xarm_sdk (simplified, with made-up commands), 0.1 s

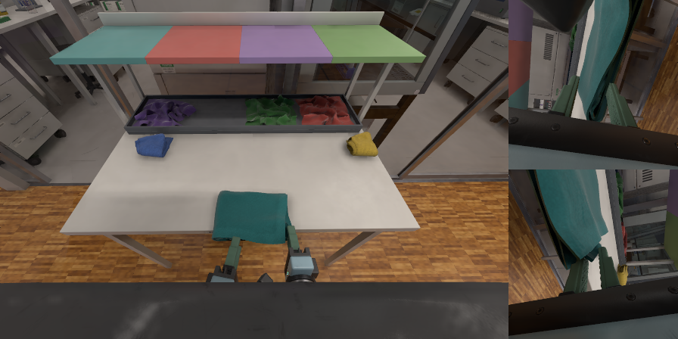R 353 -103 826, 97 0 -24, 24 0 97, 16. L 316 47 832, 97 -18 -17, -17 0 -98, 40. Base. Head 0 52. Camera 175 0 1337, 62 0 -78, 0 -100 0
right.set_servo_cartesian([352.7, -103.0, 825.9, 104.0, -0.2, 90.2])
right.set_gripper_position(126)
left.set_servo_cartesian([315.6, 47.2, 831.6, -99.8, -1.8, -100.2])
left.set_gripper_position(309)
base.move(0.0, 0.0, 0.0)
head.move(-0.1, 51.5)

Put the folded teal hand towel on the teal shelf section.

right.set_servo_cartesian([353.8, -104.1, 830.4, 104.1, -0.1, 90.2])
right.set_gripper_position(187)
left.set_servo_cartesian([315.7, 47.3, 831.6, -99.8, -1.8, -100.1])
head.move(0.0, 51.4)
